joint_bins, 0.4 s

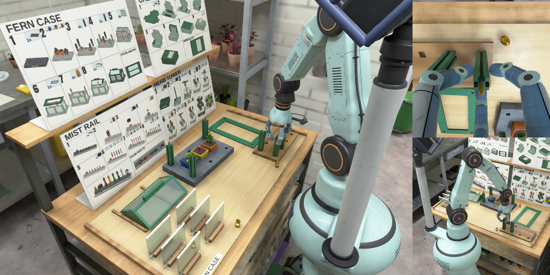R joints 37 13 134 4 31 -100, 269 -209 109, -1 0 -100, 51 86 -1, 26, tips 0 -20 147, 19 11 147, -19 11 147. Torso joints 321. Base. Camera -25 793 810, 44 -69 -57, -84 -54 0

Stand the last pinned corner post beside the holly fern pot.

128 128 128 128 128 128 30 128 128 128 128 128 128 133 125 128 128 128 128 128
